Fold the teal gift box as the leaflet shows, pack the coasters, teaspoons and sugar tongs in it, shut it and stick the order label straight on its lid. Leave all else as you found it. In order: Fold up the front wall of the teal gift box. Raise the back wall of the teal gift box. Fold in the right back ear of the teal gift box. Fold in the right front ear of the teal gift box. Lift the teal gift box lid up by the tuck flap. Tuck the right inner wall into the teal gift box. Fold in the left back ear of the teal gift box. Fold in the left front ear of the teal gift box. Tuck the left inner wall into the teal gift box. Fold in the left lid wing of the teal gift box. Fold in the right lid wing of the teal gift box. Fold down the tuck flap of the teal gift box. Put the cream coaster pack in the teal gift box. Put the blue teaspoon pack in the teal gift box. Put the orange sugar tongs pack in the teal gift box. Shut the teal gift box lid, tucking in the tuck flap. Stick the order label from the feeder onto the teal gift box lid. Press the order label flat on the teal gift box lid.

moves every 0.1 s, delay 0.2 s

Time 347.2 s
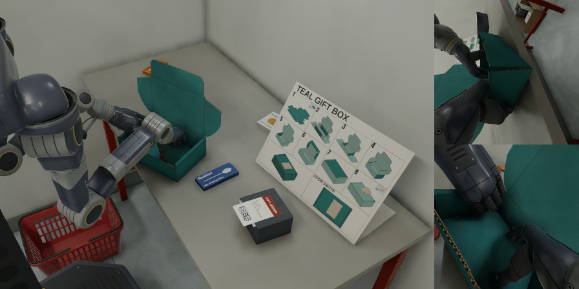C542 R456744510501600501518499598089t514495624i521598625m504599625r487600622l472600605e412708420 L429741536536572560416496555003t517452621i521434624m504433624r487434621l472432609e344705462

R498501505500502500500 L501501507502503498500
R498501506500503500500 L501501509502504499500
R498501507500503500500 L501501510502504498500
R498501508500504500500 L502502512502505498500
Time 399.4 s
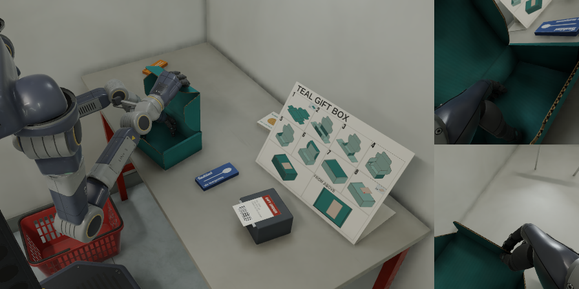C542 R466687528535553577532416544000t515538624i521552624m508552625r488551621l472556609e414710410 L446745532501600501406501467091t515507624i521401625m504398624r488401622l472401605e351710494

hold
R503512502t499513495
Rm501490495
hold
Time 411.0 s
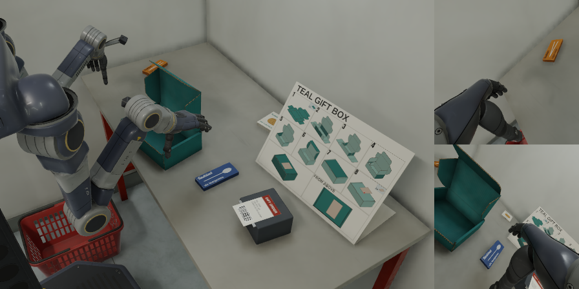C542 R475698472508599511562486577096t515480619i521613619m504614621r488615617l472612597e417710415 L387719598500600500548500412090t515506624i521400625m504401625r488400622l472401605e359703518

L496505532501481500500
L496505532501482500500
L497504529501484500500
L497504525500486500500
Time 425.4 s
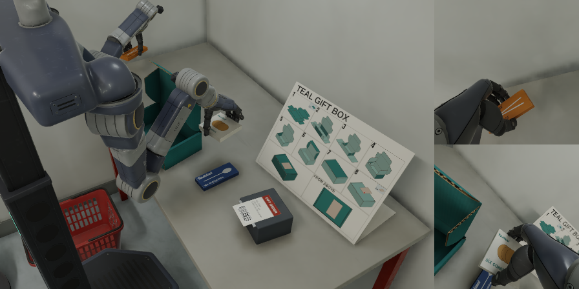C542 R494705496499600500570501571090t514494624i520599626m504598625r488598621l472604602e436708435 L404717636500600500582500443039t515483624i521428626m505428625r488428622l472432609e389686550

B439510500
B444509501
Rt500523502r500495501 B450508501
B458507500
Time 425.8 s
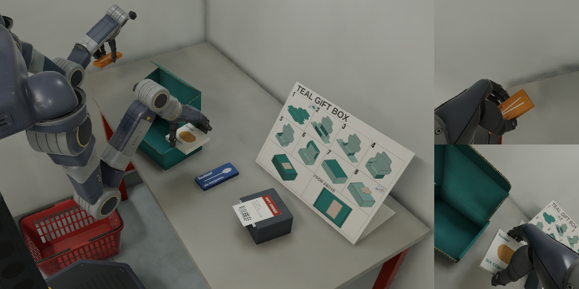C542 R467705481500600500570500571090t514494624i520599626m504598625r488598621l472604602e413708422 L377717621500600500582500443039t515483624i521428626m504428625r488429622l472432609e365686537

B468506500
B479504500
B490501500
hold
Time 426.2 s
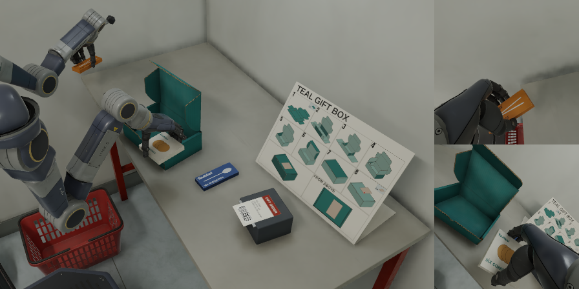C542 R455705474500600500570500571090t515494624i520599626m504598625r487598622l472604602e400708415 L365717614500600500582500443039t515483624i521428626m504428625r488429622l472432609e352686529

R502501499
hold
hold
hold
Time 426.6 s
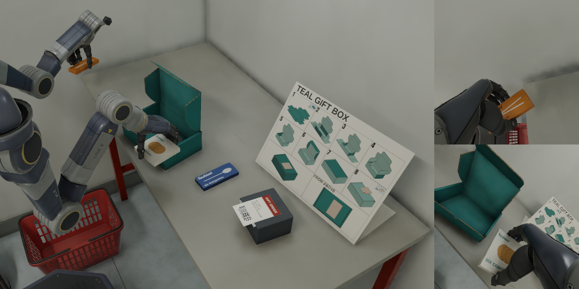C542 R455705474499600500570501571090t515494624i520599626m504598625r487598622l472604602e399708414 L365717613499600500582500443039t515483624i521428626m504428625r488429622l472432609e352686529

hold
hold
hold
hold
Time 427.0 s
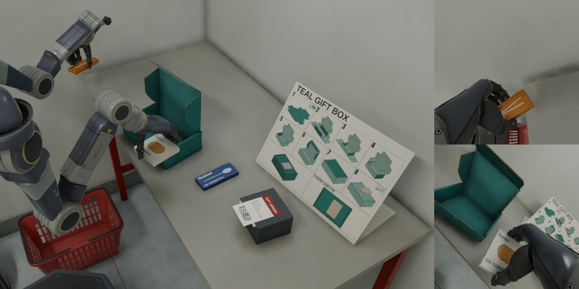C542 R454705474499600500570501571090t515494624i520599626m504598625r487598622l472604602e399708414 L364717613500600500582500443039t515483624i521428626m504428625r488429622l472432609e352686529

R499500500 L500499497500501500500
R498500502 L500498496500502500500
R498502507 L502498493500505500500
R498505512 L504499489500508500500
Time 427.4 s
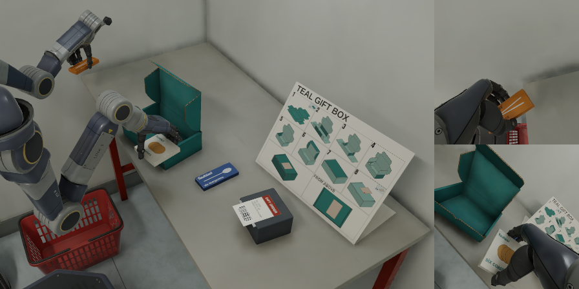C542 R454705474499600500570501571090t515494624i520599626m504598625r487598622l472604602e399708414 L364717612500600500581500442039t515483624i521428626m504428625r488429622l472432609e352686528

R495508519500501500500 L506500485500511500500
R493510526 L508499483500513500500
R491512532501502500500 L509498482500515500500
R490513535 L509498482500516500500
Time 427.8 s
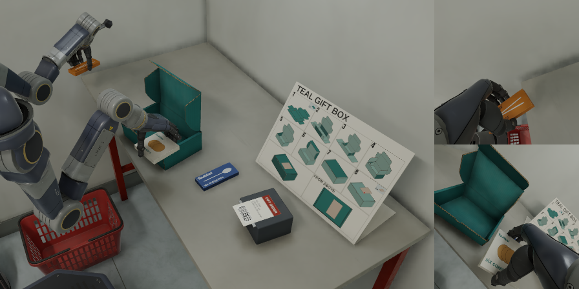C542 R452709483499600499571501570090t515494624i520599626m504598625r487598622l472604602e399707417 L367717607499600500571500430039t515483624i521428626m504428625r488429622l472432609e349692523

R490513537500501499500 L509498482500516500500
R491513537500501499500 L509498481500515500500
R493512535 L509499481500515500500
R495510533501501500500 L508499481500516500500
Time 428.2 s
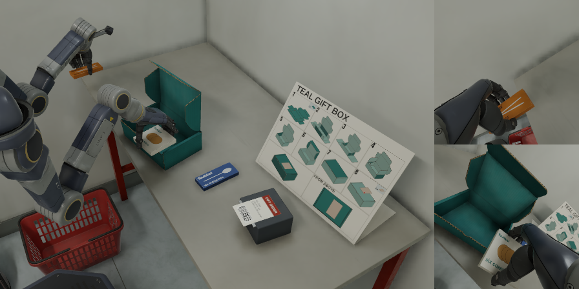C542 R448714497500600499572501569090t515494624i520599626m504598625r487598622l472604602e398705423 L371717601499600500554500416039t515483624i521428626m504428625r488429622l472432609e346698516

R497508532 L508499481500515499500
R498506531 L508498482500515499500t502475494
R500505529 L508498482500515500500
R502506527 L508498481500516500500
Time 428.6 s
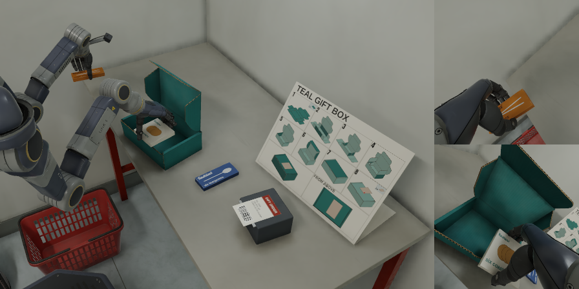C542 R446719513499600499573501568090t515494624i520599626m504598625r487598622l472604602e399701431 L375717593500600500534500406039t515483624i521428626m504428625r488429622l472432609e343702509

R503509522 L509498480500516500500
R502511518 L509498481500515500500
R502513514 L509498481500515500500
R502516510 L509498481500516500500
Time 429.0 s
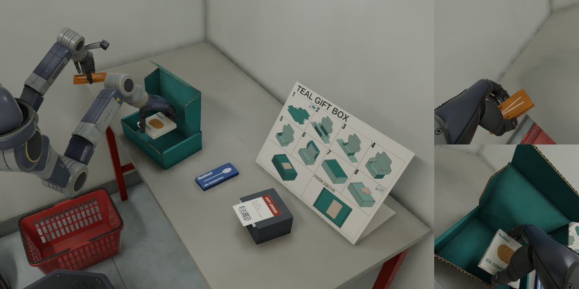C542 R447723524499600499573501568090t515494624i520599626m504598625r487598622l472604602e400697438 L379716585500600501510501401039t516483624i521428626m504428625r488429622l472432609e340705504

R502518506 L509498481500516500500
R501519503 L509498482500515500500t500476494i500514496
R501519501 L509498482500515500500
R501518500t501523502i500489502m500490501r501496500 L509498482499515500500
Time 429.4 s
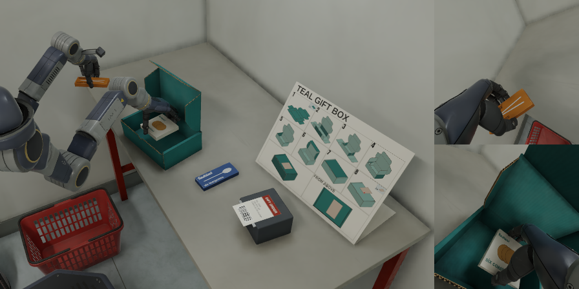C542 R448731529500600499573501568090t515494624i520599626m504598625r487598622l472604602e401696439 L383716577500600501484501401039t516483624i521428626m504428625r488429622l472432609e338707499

R501516499 L509498482500515500500
R500515498 L509499481500516500500
R500513498 L508499480500516499500
R499511499 L508498481500515499500
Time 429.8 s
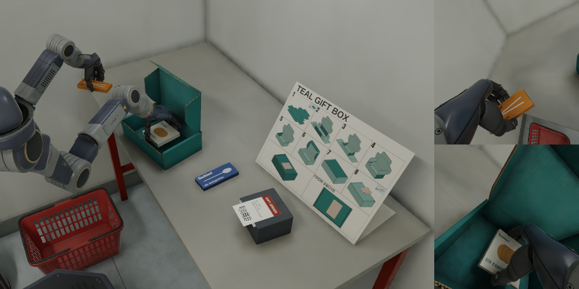C542 R448739529500600499573501568090t516494624i521599626m504598626r488598621l472604602e401697438 L388715569499600501461500408039t516483624i521428625m504428625r488429622l472432609e337708495

R499508498t498523502r500496501 L508499482500515500500
R499505498 L508499483500514500500
R500503499 L506499485500512500500t499475495
R500501499e497498503 L505498488500509500500
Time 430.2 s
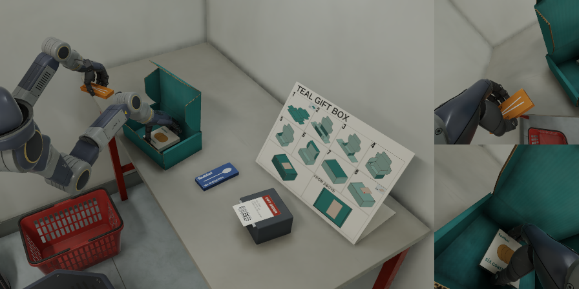C542 R448743529500600500573501568089t516494624i521599626m504598626r487598622l472604602e401698437 L391715562500600501441501419039t516483624i521428625m504428625r488429622l472432609e335709492

R500500499 L503499492499506500500
L502499495499503500500
R500500498 L501499498500501500500
hold
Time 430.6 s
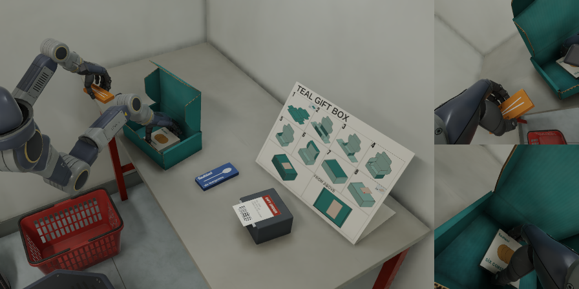C542 R448744529500600500573500568089t516494624i521599626m504598626r487598622l472604602e401697437 L393715558500600500434500425039t515483625i521429625m504428625r488429622l472432609e335709491

hold
hold
Rt499511502i500495501m500495500r500498500 L499499498
Rt500499500i500499500m500499500r500499500
Rt500499500i500502500m500502500r500502500l500502499
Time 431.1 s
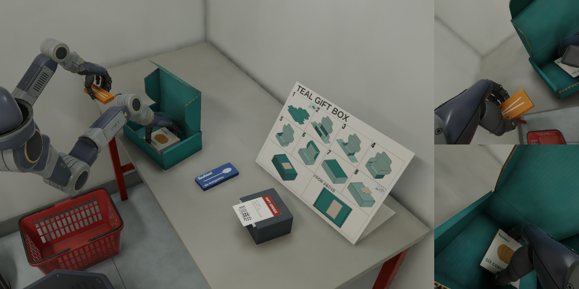C542 R448744529500600500573500568090t516494624i521599626m504598626r487598622l472604602e401697437 L393715558500600500433500426039t515483625i521429625m504428625r488429622l472432609e335709491

Rt500499500i500503500m500503500r500503500l500503498 L500499499
Rt500499500i500504499m500505500r500505500l500504497
Rt500498499r500504500
Ri500503499m500504500
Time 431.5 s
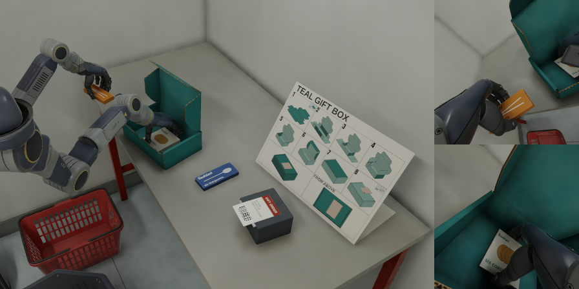C542 R448744529500600500573500568096t515490624i521602625m504601625r487601622l472606601e401697437 L393715558500600500433500426039t515483625i521429625m504428625r488429622l472432609e335709491

Rt500499500l499499501
Rm500503500l499497502
Ri500499500
Ri500499500
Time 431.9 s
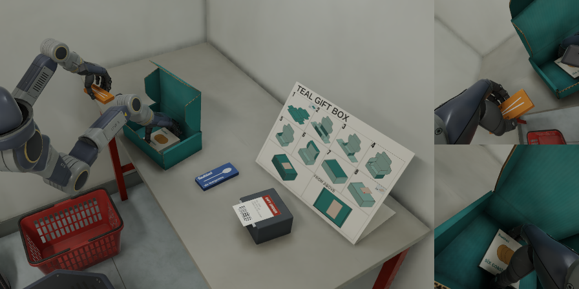C542 R448744529500600500573500568096t515488623i521604625m504604626r487604622l471604602e401697437 L393715558500600500433500426039t515483625i521429625m504428625r488429622l472432609e335709491

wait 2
Ri500503499m500499500
hold
R500498499t500502501i500504499
R500494499
R500489499i500502499m500499500
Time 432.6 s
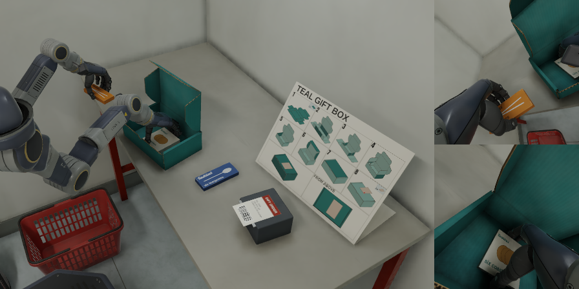C542 R448744529500600500573500568096t515488623i521602625m504605625r487604622l471603603e401697437 L393715558500600500433500426039t515483625i521429625m504428625r488429622l472432609e335709491

R500485498t501500500
R500481498t500499500m500501500r500502500l501501500
R500477498m500501500
R500476498
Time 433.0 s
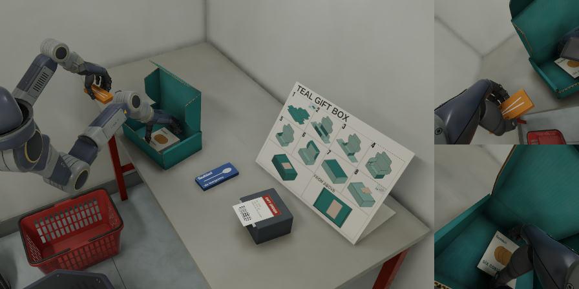C542 R448738529500600500573500568096t516489624i521604624m504604625r487604622l471603603e400697438 L393715558500600500433500426039t515483625i521429625m504428625r488429622l472432609e335709491

R499476496500499500500
R498475493500498500500i500501500
R497477487500497500500
R498480481500495500500
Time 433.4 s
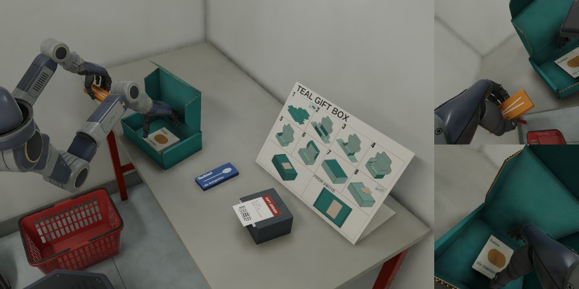C542 R448728528500600500572500569096t515489623i521605624m504605625r487606622l472602604e400697439 L393715558500600500433500426039t515483625i521429625m504428625r488429622l472432609e335709491

R497484474500493500500
R497487467499491500500
R498491463499489501500
R501494461500488501500
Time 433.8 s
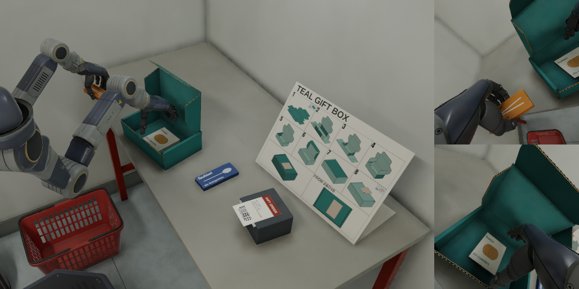C542 R447721519500600500566500575096t515489623i521605624m504605625r487606622l472602604e400701432 L393715558500600500433500426039t515483625i521429625m504428625r488429622l472432609e335709491

R506496462500486500500
R514497465500484500500
R520498467500483501500
R524498469499482501500
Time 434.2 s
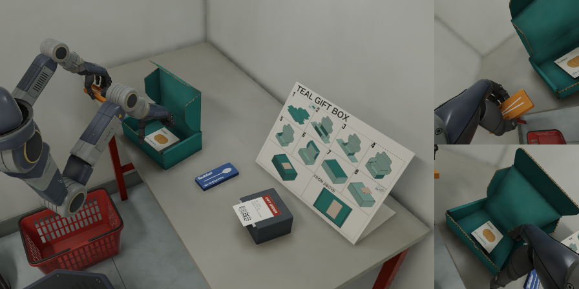C542 R449718502500600500547500588096t515489623i521605624m504605625r487606622l472602604e401706422 L393715558500600500433500426039t515483625i521429625m504428625r488429622l472432609e335709491

R526498470499481500500
R526499471500481500500
R526501473500481500500
R527501477500481500500e519493512
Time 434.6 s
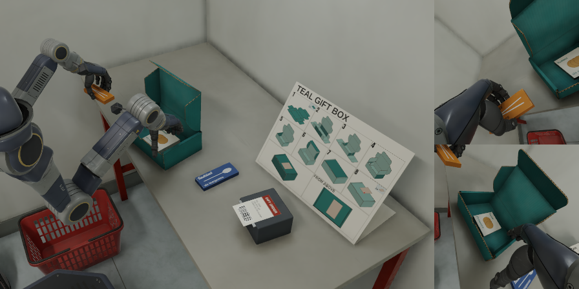C542 R460718489500600500521500598096t515489623i521605624m504605625r487606622l472602604e407705421 L393715558500600500433500426039t515483625i521429625m504428625r488429622l472432609e335709491

R527503483500481500500
R527505489500481500500
R527507494500482500500
R528507497500482499500
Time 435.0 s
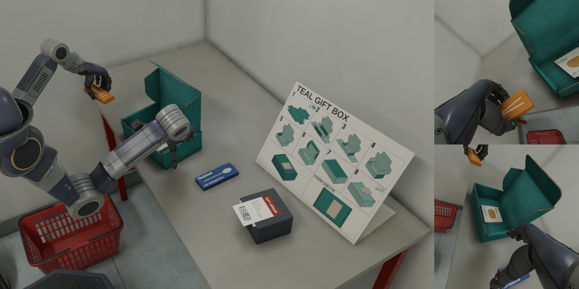C542 R471719482500600500495500600096t515489623i521605624m504605625r487606622l472602604e417702426 L393715558500600500433500426039t515483625i521429625m504428625r488429622l472432609e335709491

R528507499500481499500 Lt501475494i499513497
R529508500500481500500
R528510500500482500500
R526511499500484499500
